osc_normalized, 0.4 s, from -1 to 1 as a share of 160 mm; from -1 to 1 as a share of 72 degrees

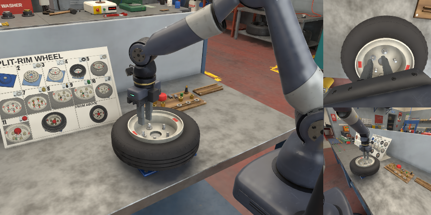R 454 281 117, 0 0 -100, 35 -94 0, 27. Base. Camera -202 661 573, 73 -49 -48, -55 -83 2

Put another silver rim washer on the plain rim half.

[0.283, -0.449, 0.042, 0.000, 0.000, 0.000, 0.44, 0.000, 0.000, 0.000]
